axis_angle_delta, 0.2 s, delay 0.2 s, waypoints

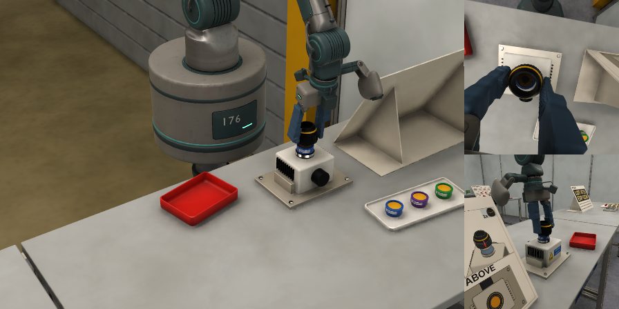R 483 43 140, -15 4 -99, 11 99 2, 54. Base. Camera 1738 -910 1082, -73 42 -54, 50 86 -1

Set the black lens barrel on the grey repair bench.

position: 0.5 -1.0 1.2; gripper: 4.5
base: 0.0 0.0 0.0
